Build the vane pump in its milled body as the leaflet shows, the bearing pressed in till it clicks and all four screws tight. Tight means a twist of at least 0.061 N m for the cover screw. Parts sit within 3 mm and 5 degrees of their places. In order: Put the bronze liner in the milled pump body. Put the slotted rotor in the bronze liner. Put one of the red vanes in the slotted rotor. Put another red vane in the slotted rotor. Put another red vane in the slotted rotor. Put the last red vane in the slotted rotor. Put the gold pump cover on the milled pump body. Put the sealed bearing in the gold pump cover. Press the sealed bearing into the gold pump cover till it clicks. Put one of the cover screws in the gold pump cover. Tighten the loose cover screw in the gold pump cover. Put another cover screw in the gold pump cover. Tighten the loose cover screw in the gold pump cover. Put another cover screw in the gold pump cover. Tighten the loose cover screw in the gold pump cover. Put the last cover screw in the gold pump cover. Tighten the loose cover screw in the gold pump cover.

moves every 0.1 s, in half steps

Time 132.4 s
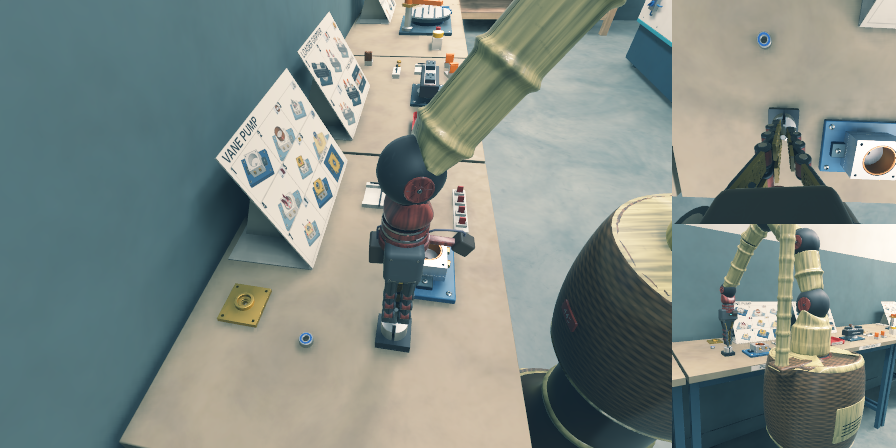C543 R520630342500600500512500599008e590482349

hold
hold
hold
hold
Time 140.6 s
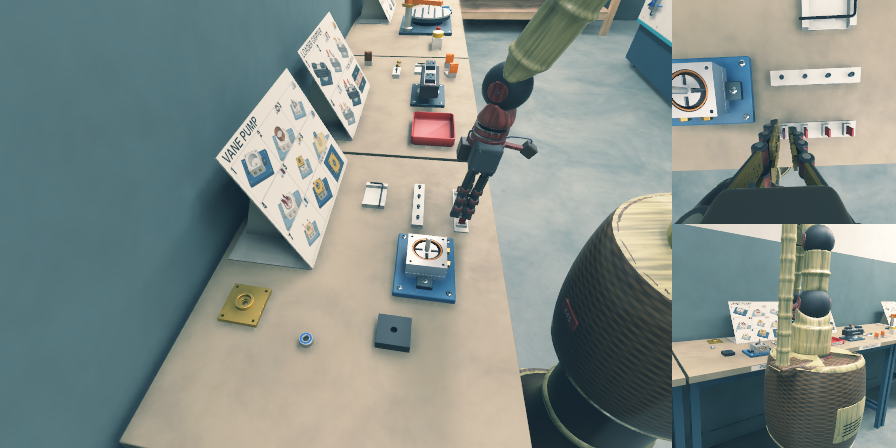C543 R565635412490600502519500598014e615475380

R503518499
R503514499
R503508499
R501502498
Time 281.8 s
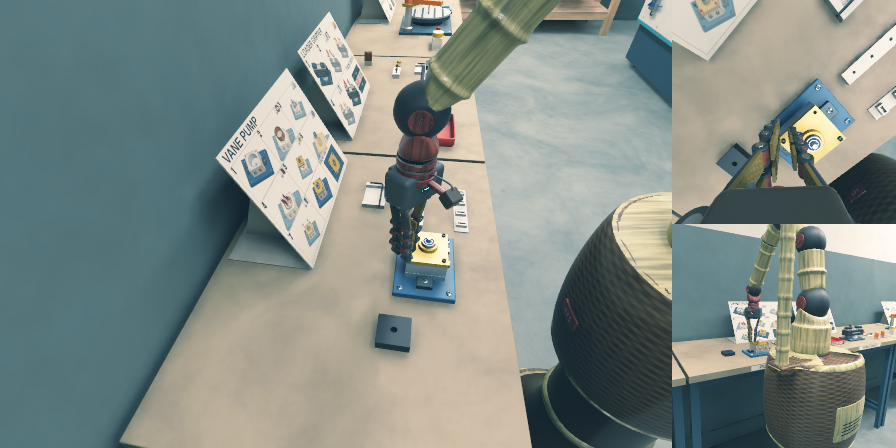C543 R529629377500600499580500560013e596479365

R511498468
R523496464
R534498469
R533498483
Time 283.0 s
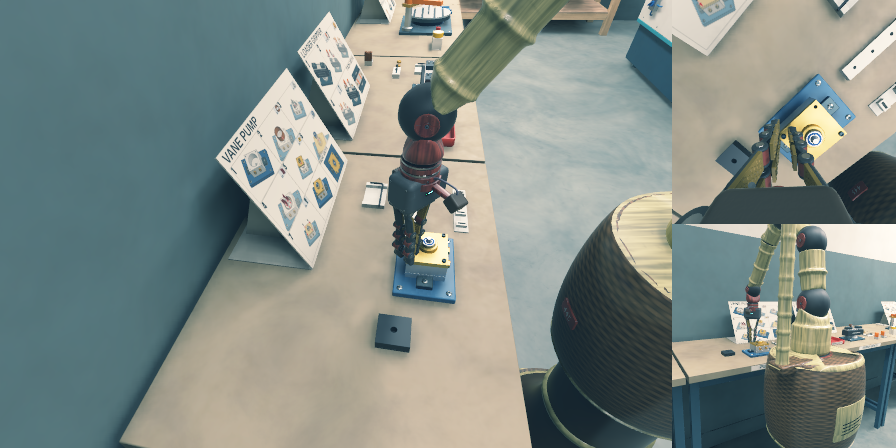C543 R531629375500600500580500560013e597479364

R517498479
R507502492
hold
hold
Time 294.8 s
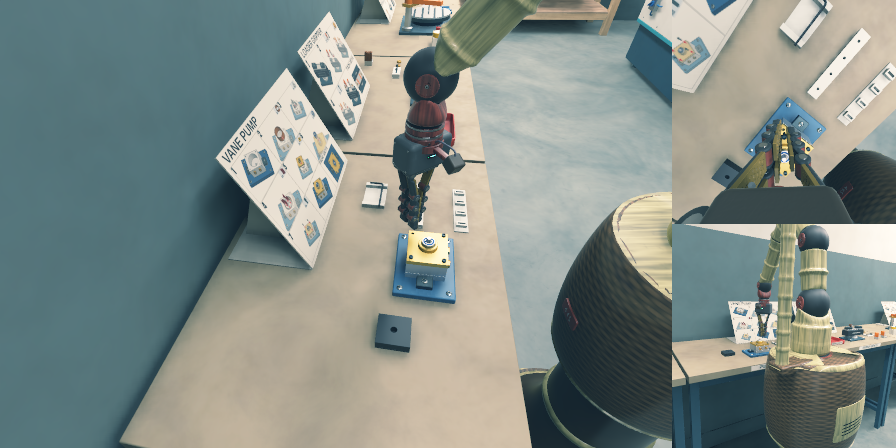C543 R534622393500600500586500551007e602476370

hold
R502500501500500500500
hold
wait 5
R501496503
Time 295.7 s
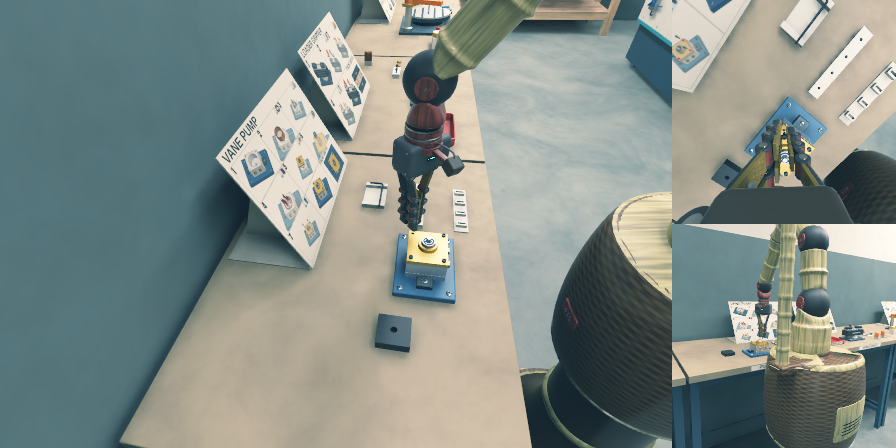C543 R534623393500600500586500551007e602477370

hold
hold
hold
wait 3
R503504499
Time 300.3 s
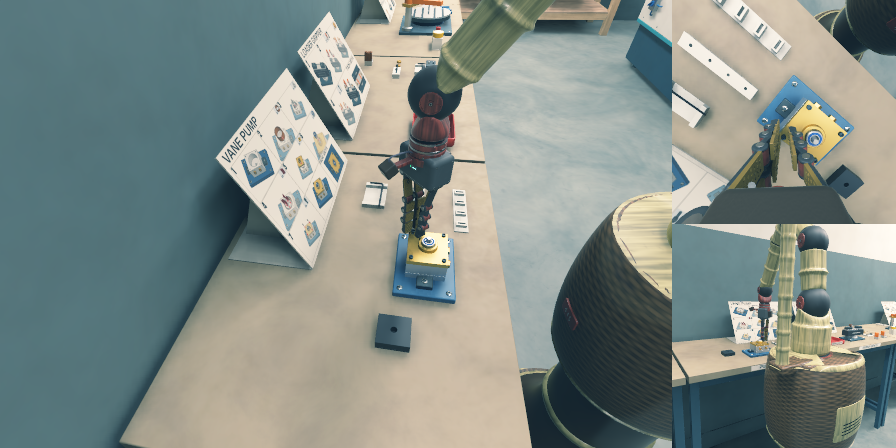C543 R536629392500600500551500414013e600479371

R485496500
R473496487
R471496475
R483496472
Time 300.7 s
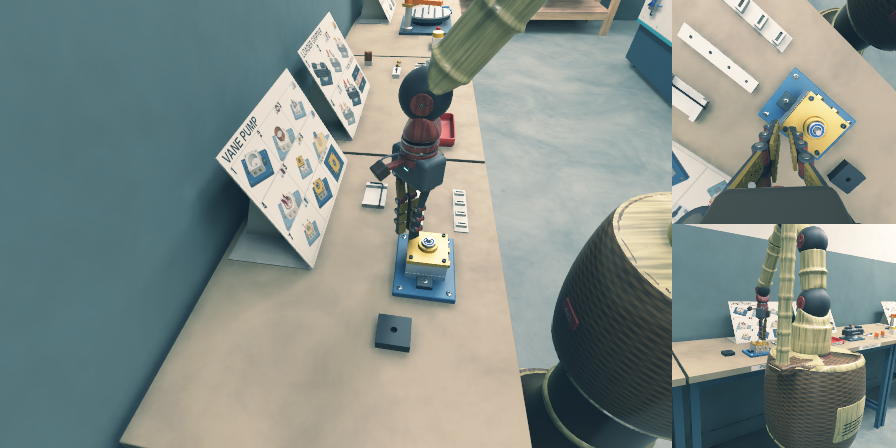C543 R533629391501600500551499414013e597480370

R509496489
R534496512
R549496522
R549498524
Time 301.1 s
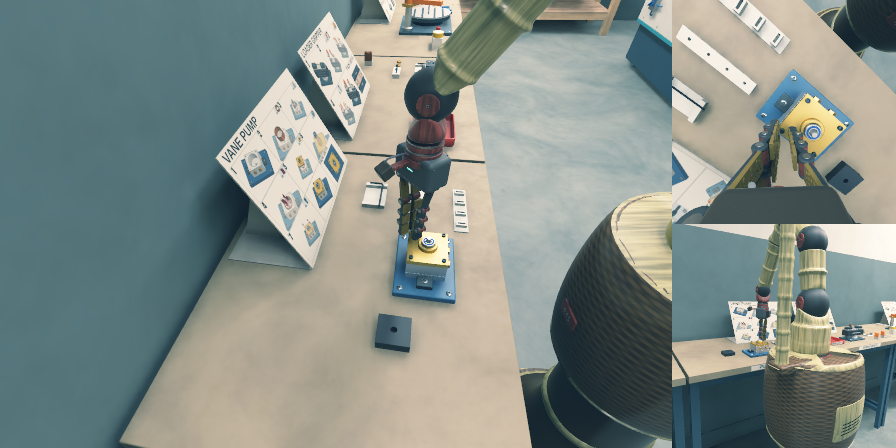C543 R534629390500600500551500414014e601478370

R520496519
R492496510
R467496497
R461498484
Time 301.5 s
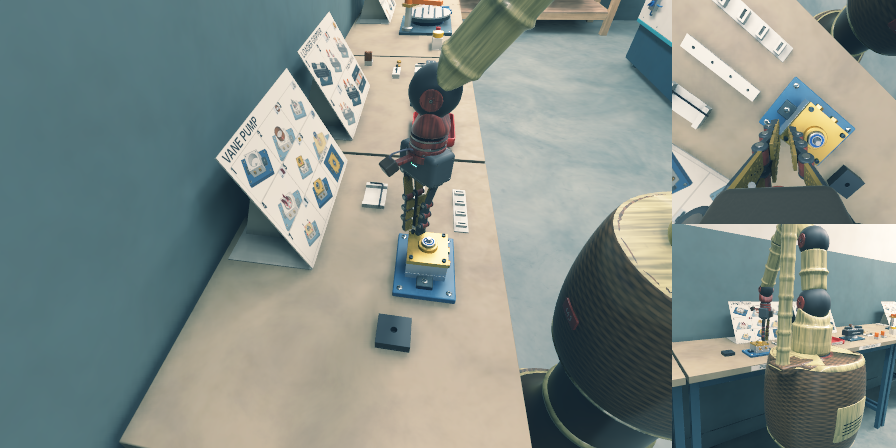C543 R536628393500600499551499414014e600479372

R467498474
R483498472
R513496488
R536496512
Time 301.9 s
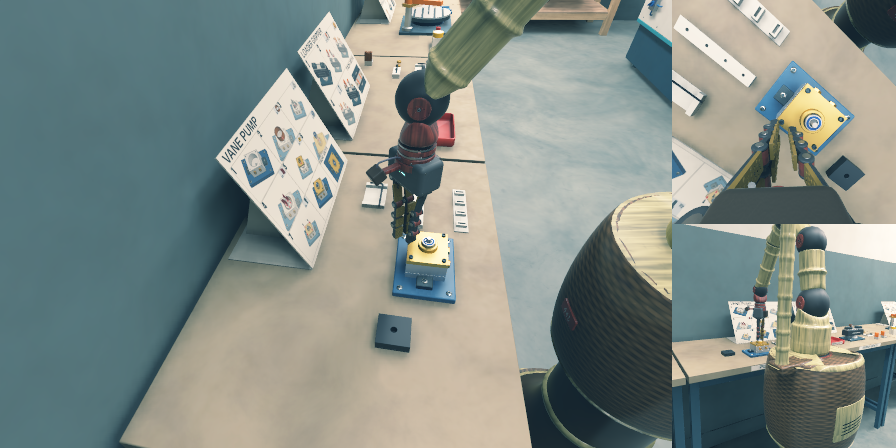C543 R531629388500600500551500414014e598479369

R551496523
R550496525
R520496519
R490498509
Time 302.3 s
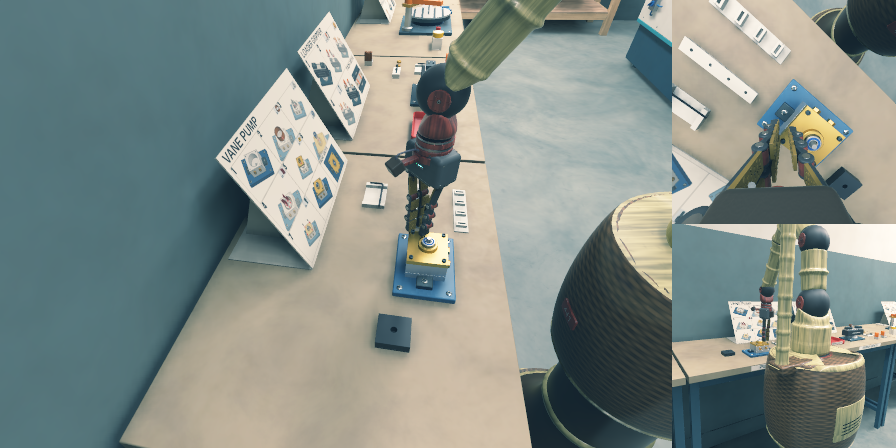C543 R538628393498600500551501414013e602478371

R465498496
R461498484
R469498475
R485496472
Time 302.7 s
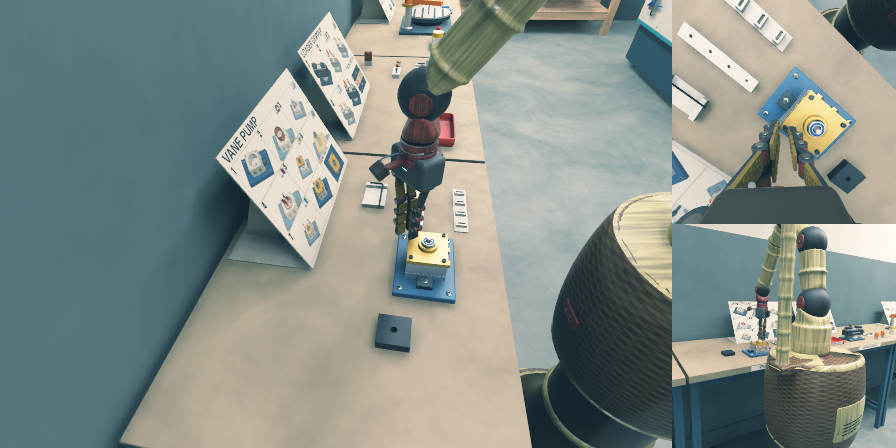C543 R533629391501600500551499414013e597480370

R513496488
R536496512
R551498523
R550498525
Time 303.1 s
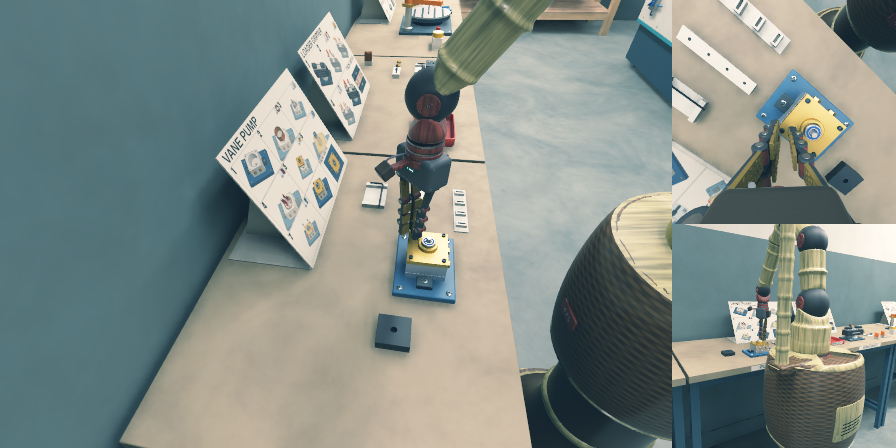C543 R536629391499600500551500414013e601478370

R520498519
R490496509
R465496495
R461498484
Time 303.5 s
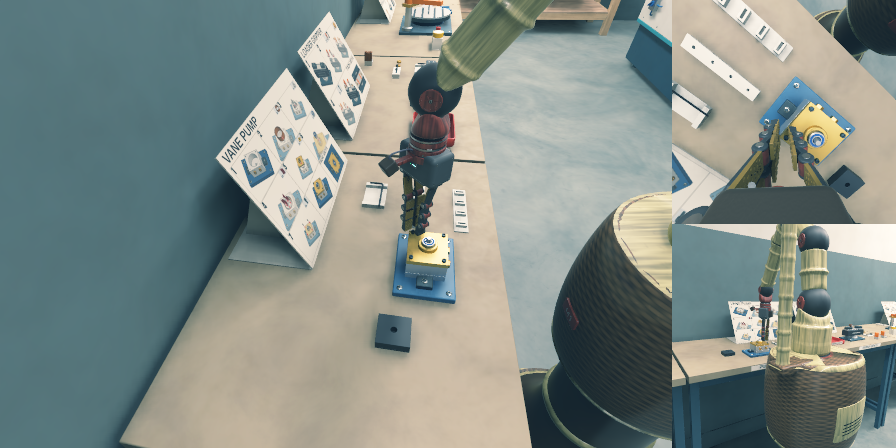C543 R536628393500600500551500414013e600479371

R469500475
R483498472
R513496490
R536496512
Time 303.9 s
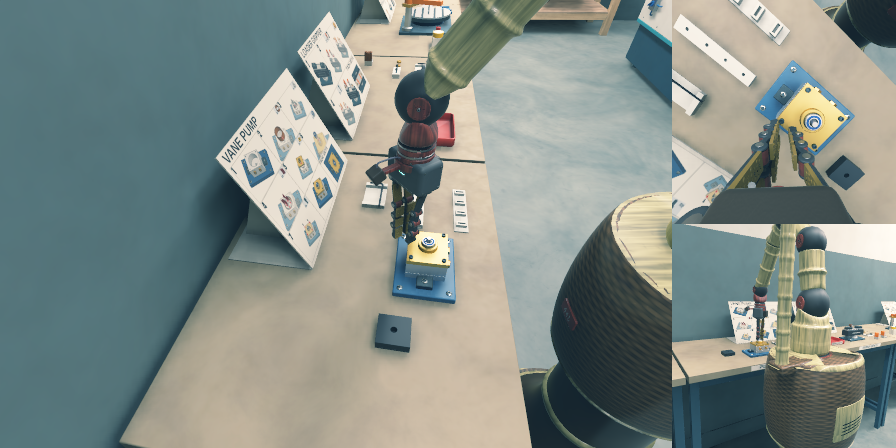C543 R531629389500600500551500414013e598479369

R551496523
R550496525
R520496519
R490500509
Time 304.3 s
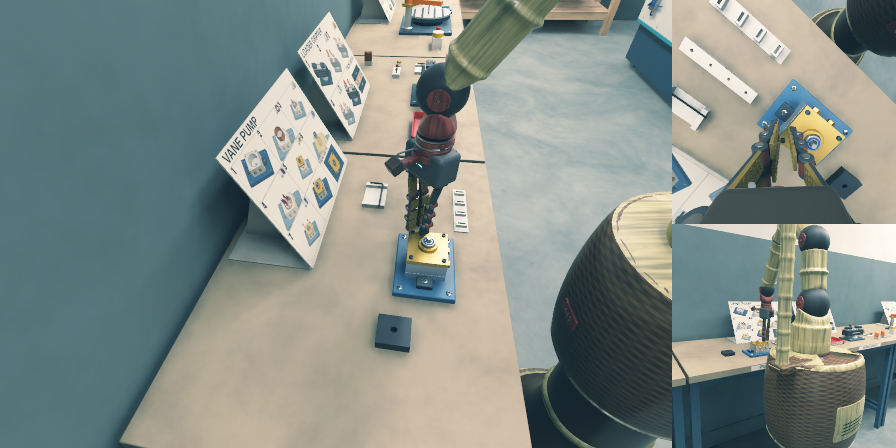C543 R539628393499600499551500414013e602478371

R467500497
R463498485
R469500475
R483496472
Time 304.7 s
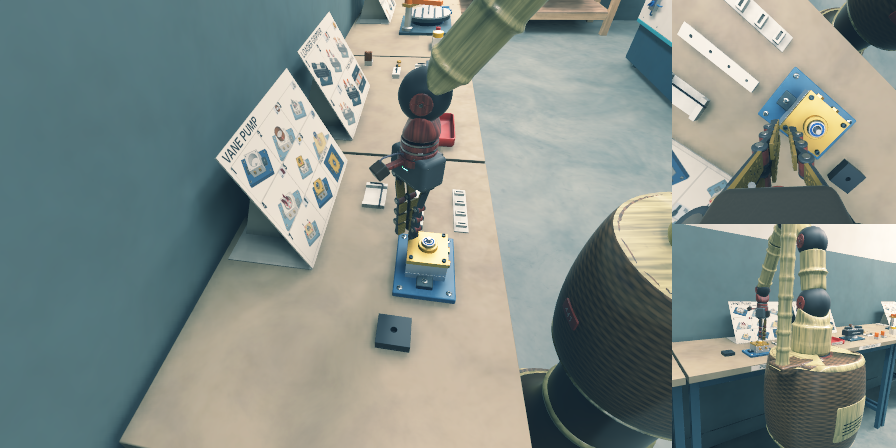C543 R533629391500600500551499414013e597480370

R513496490
R536496512
R551496523
R551496523
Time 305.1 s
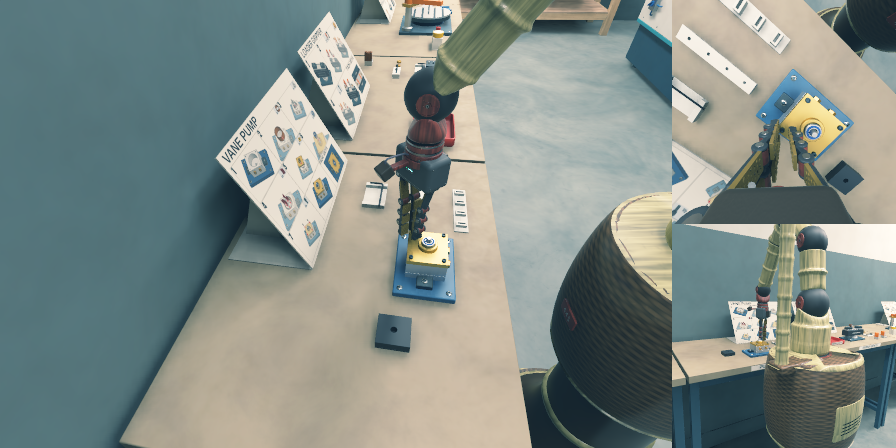C543 R534629390500600500551500414014e601478370

R524498514
R498500504
R488500497
hold
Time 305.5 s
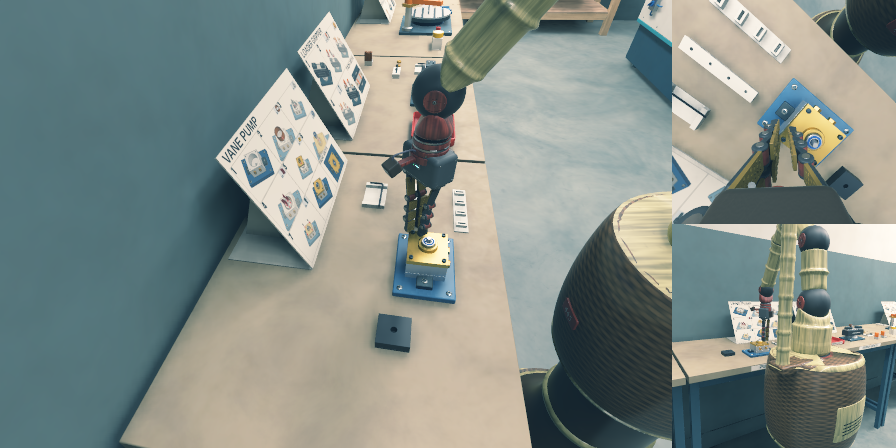C543 R537629393500600500551500414013e601478371

R500496500
hold
hold
hold
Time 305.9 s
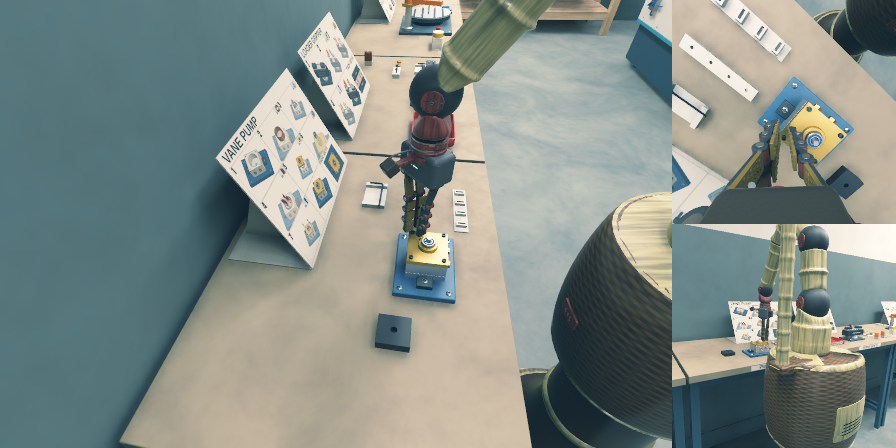C543 R537629393500600500551500414013e601478371

R498498504
R493498506
R481498499
R471498486
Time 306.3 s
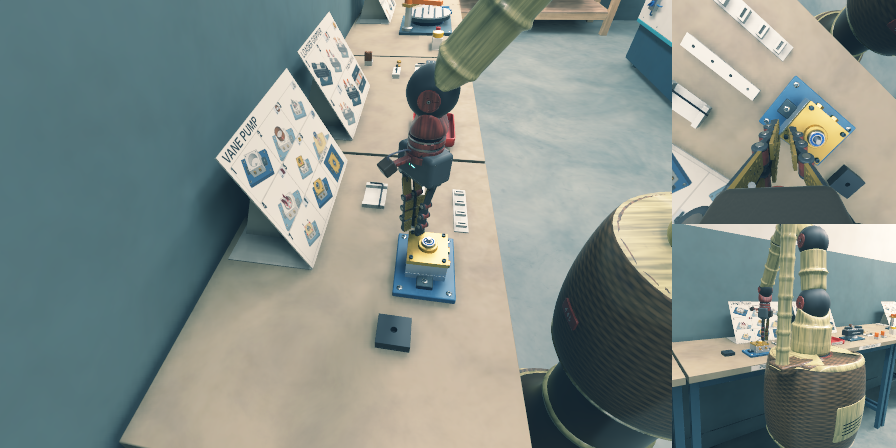C543 R536628393501600499551499414014e599479372

R469500475
R482498471
R510498487
R535496510
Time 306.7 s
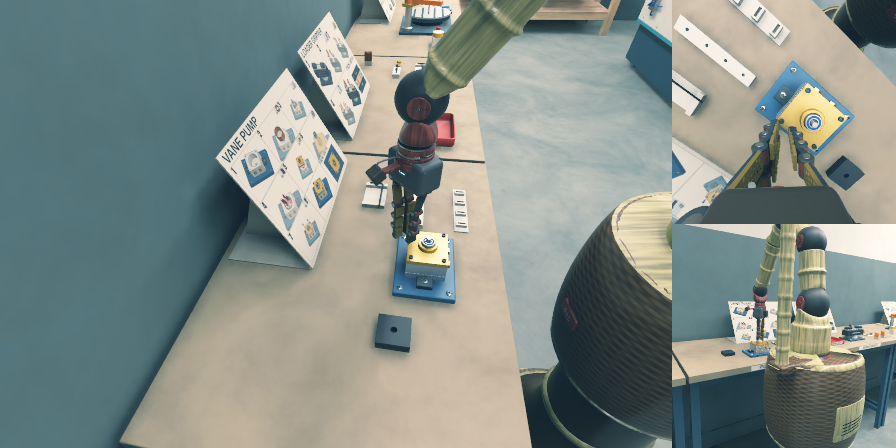C543 R531629389500600500551500414014e598480370

R551498523
R550500525
R520498519
R492498510
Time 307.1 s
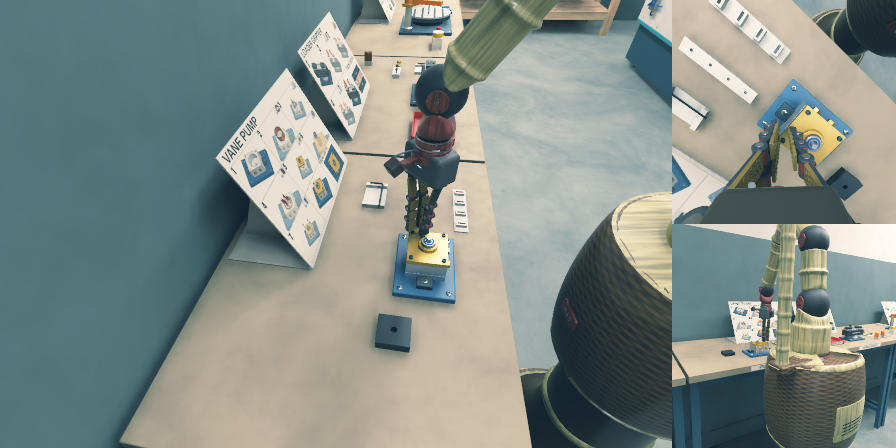C543 R538629393499600500551500414013e602478371

R467498495
R461498484
R466498473
R480498470
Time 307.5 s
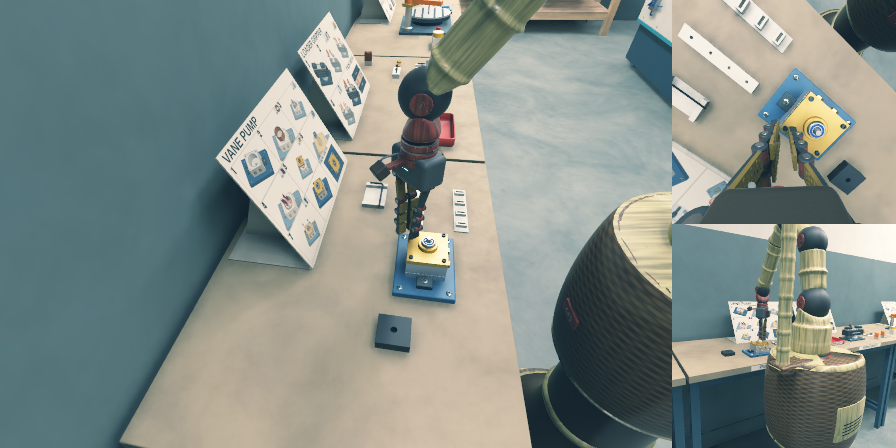C543 R532629390501600500551500414013e597480370

R512496487
R536496512
R551498523
R551498523
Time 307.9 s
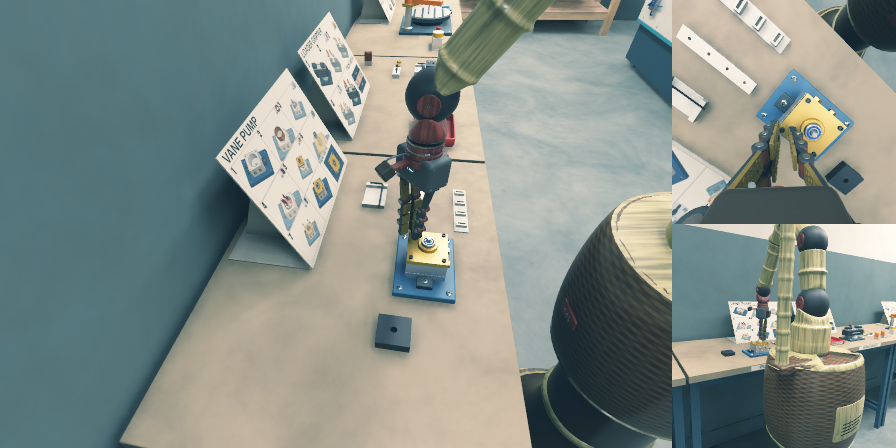C543 R536629391499600500551500414013e601478370

R524498514
R500500504
R476498490
R467498485501498498500
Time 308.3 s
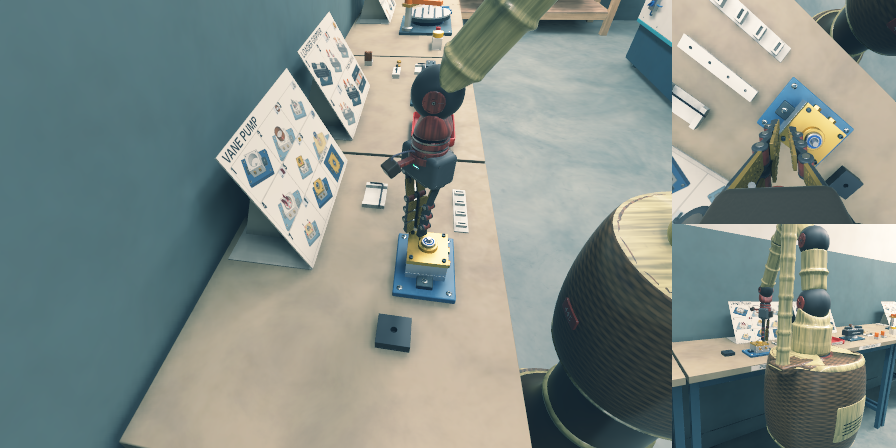C543 R536629392500600500551500414013e600479371

R479498487500480500500
R498498495500462500500
R505496498499452502500
R507496499500454500500
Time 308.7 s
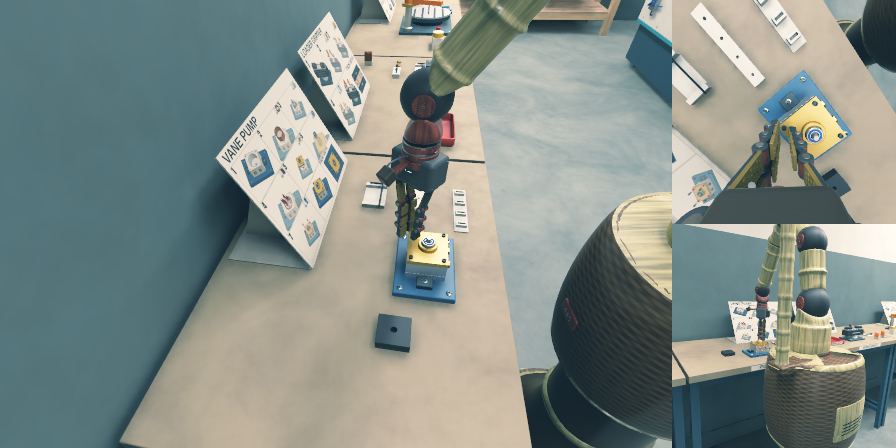C543 R533629390500600500566500425013e599479370

R504498500500470500500
R502502501
R500502500
R500500500500500500487
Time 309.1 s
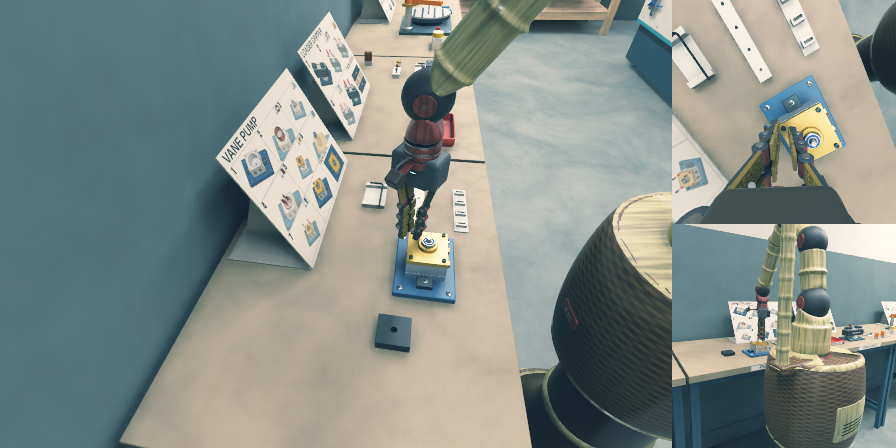C543 R534629390501600500578499438013e598479370

hold
hold
R502500501501502503500
Re488500504
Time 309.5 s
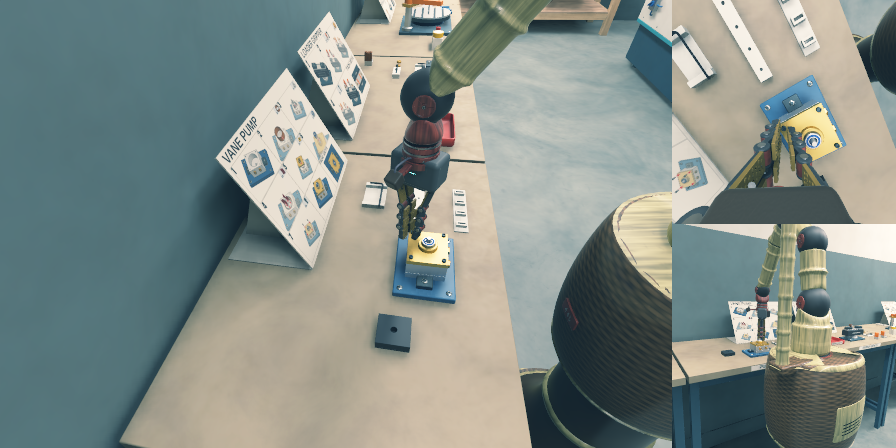C543 R534629390500600500578500438008e598479370

hold
hold
hold
hold
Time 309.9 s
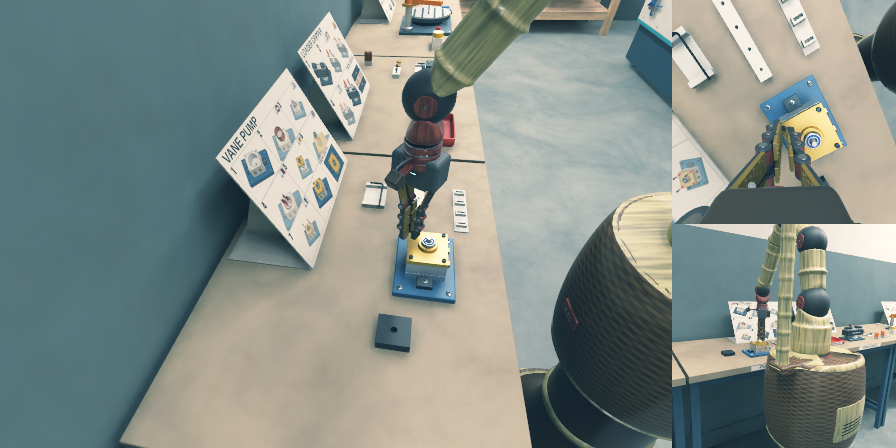C543 R534629390500600500578500438006e598479370

hold
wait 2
R502500501500514500500
R501500503500528500500
R501500503500546500500
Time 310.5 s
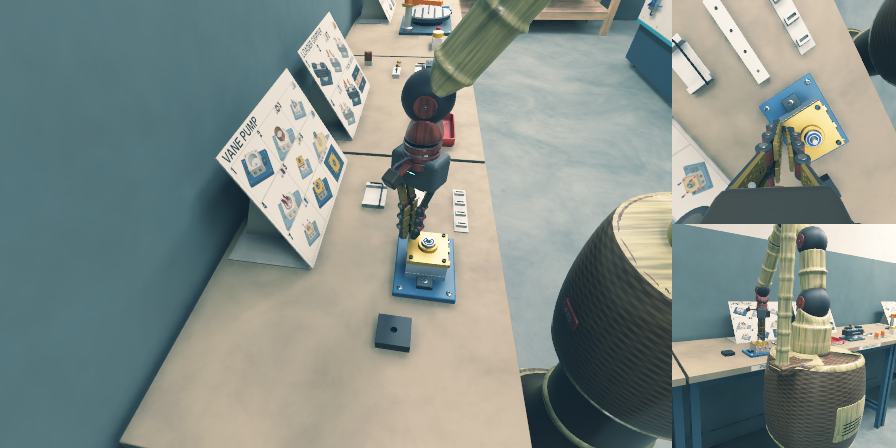C543 R534629390500600500574500433006e598479370

R501500503500558500500
R501500503499564502500
R500500504499566502500
R500500504500568500500
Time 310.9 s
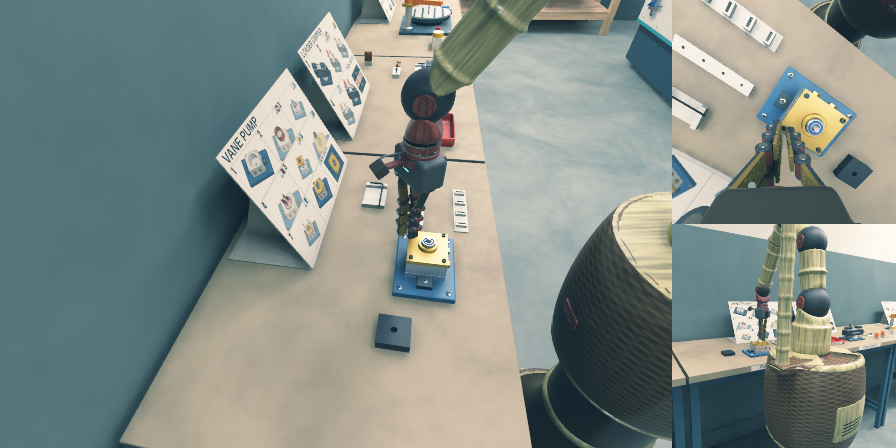C543 R533629391500600500537500407007e598479371

R503500503500566500500
R503500503500554500500
R504500502500538500500
R504500502500522500500
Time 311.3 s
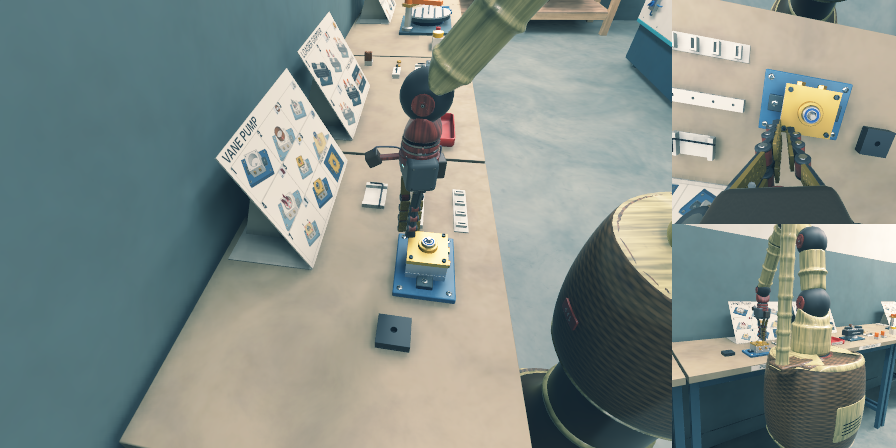C543 R533629391500600500499500400007e598479371

hold
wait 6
R503498499
R503496499500500500510
R503496499498500499506
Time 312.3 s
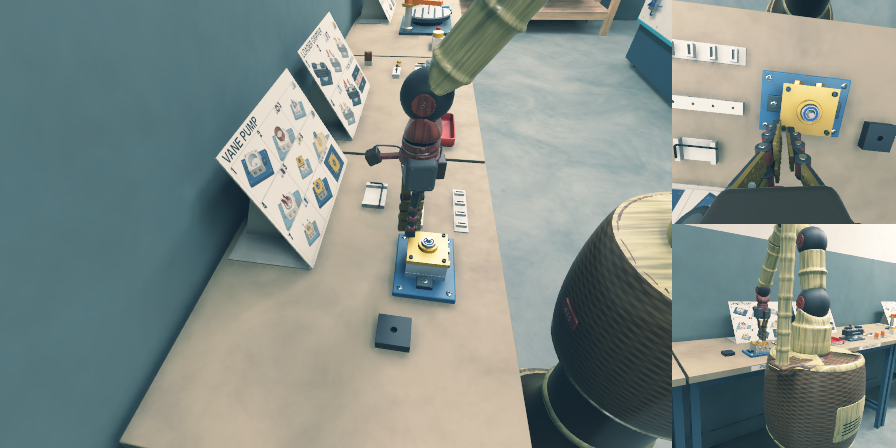C543 R533629391500600500496500400007e598479371

hold
hold
hold
hold
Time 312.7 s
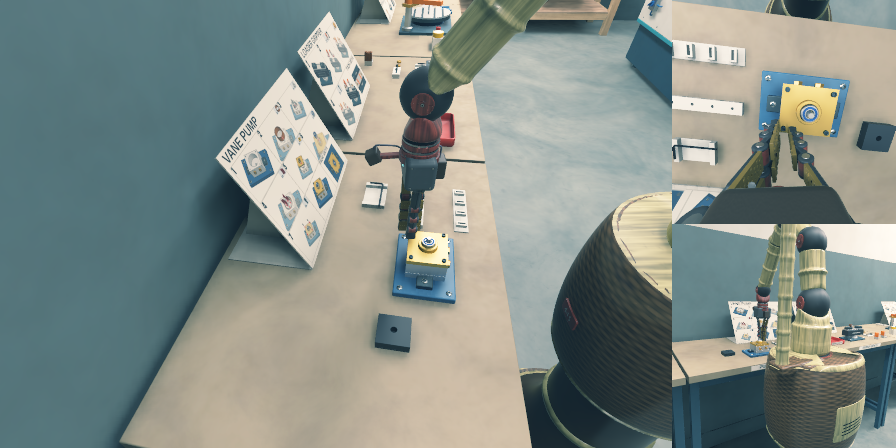C543 R533629391500600499496499400013e598479371

R502496501
R501488503
R502474501502500501537
R506450500
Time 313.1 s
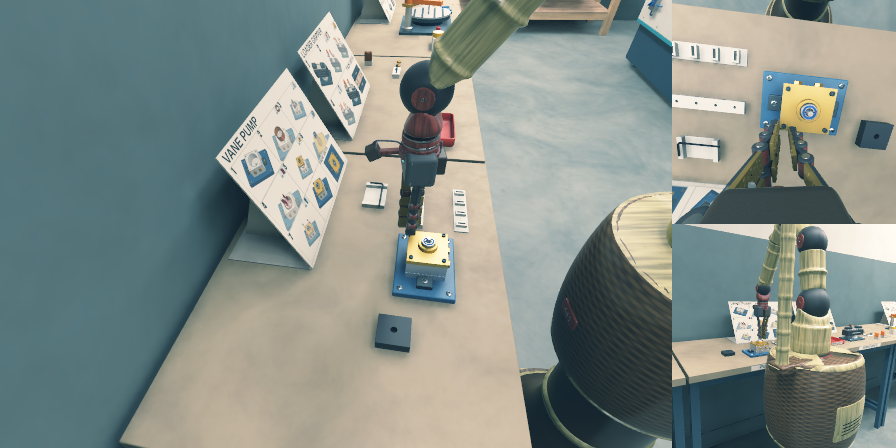C543 R533627391500600500496500400013e599478371

R512428496
R526408495
R538398492
R547402491
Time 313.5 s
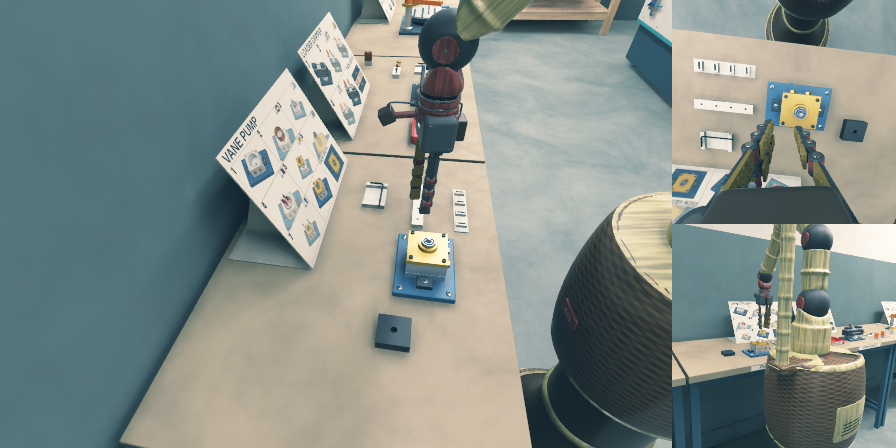C543 R538609390499600500496500400032e613469366

R549412492
R542430493
R532446496
R523464496
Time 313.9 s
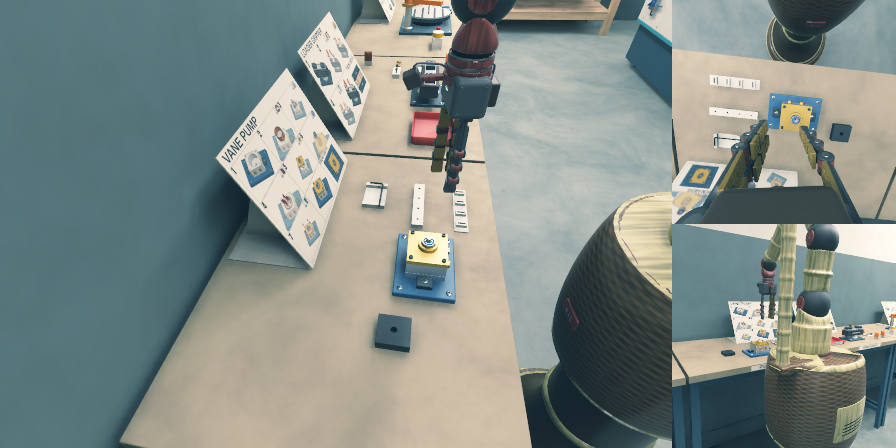C543 R547593389499600501496500400050e627463362

R513476499
R509488499
R504494502
hold
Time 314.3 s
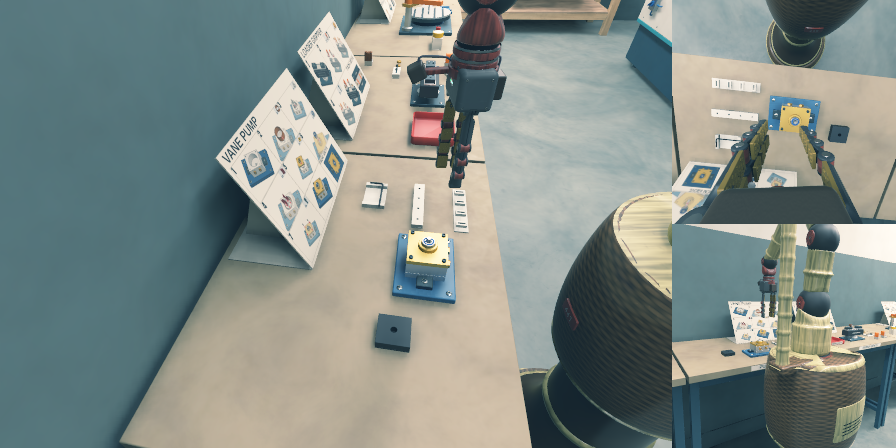C543 R548591389500600500496500400050e630462361

R502496501
hold
hold
hold
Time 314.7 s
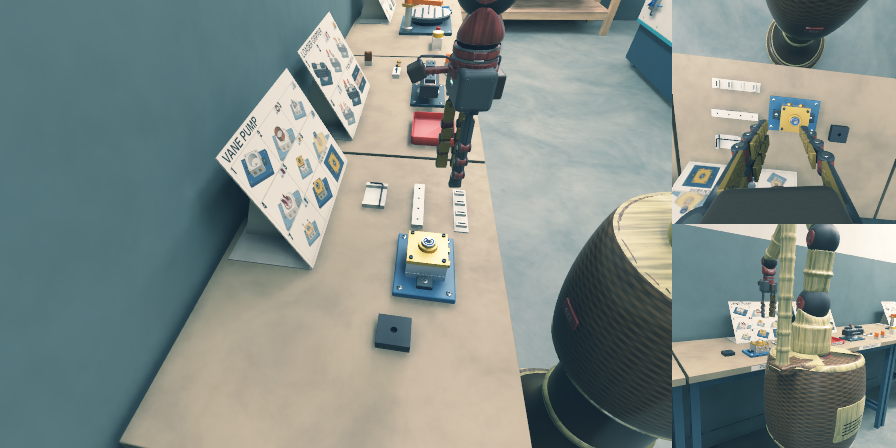C543 R548591389500600500496500400050e630462361

hold
hold
hold
hold
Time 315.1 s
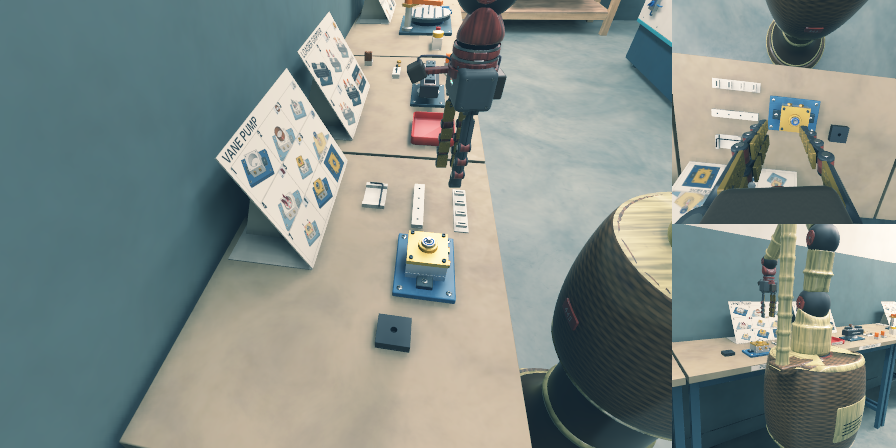C543 R548591389500600500496500400050e630462361

done
